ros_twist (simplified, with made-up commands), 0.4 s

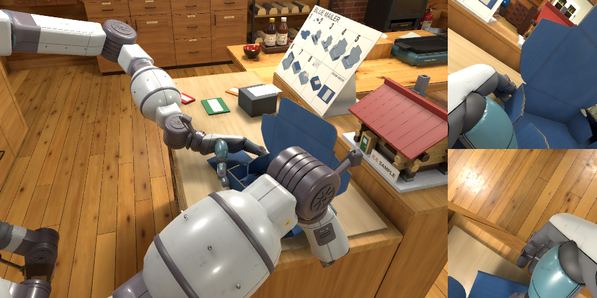R 848 -358 860, 27 72 -64, 22 -69 -69, 43, tips 21 26 153, 30 88 154, 6 90 155. L 788 -99 818, 27 -89 -37, -96 -29 0, 119, tips 21 22 147, 29 -139 149, 6 -139 150. Base. Camera 538 -760 1388, 21 79 -57, 96 -26 -1

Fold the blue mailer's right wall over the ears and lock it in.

right_twist: {linear: {x: -0.002, y: 0.008, z: 0.001}, angular: {x: 0.05, y: 0.02, z: 0.00}}
right_gripper: {position: 0.044}
right_thumb: {thumb_x: 0.000, thumb_y: 0.000, thumb_z: 0.000}
right_index: {index_x: 0.000, index_y: 0.000, index_z: 0.000}
right_middle: {middle_x: 0.000, middle_y: 0.000, middle_z: 0.000}
left_twist: {linear: {x: 0.000, y: 0.000, z: 0.000}, angular: {x: 0.00, y: 0.00, z: 0.00}}
left_gripper: {position: 0.118}
left_thumb: {thumb_x: 0.003, thumb_y: 0.001, thumb_z: 0.000}
left_index: {index_x: 0.003, index_y: 0.000, index_z: 0.000}
left_middle: {middle_x: 0.000, middle_y: 0.000, middle_z: 0.000}
cmd_vel: {linear: {x: 0.000, y: 0.000}, angular: {z: 0.000}}
